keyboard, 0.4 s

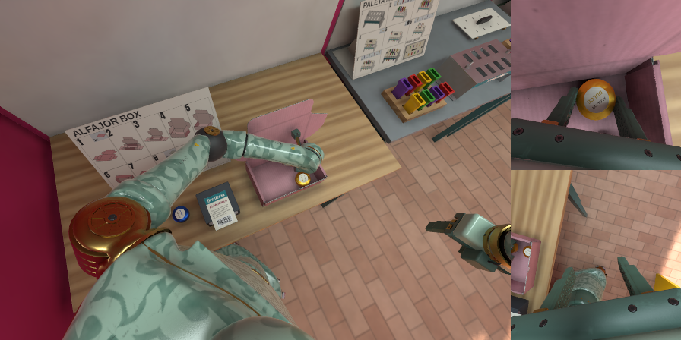R 430 495 40, 13 98 16, 78 0 -62, 66. L 173 807 361, -2 92 40, 100 1 3, 55. Base. Camera 1636, 3 93 36, 100 -3 0

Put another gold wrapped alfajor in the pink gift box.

L> a1 f6 z11
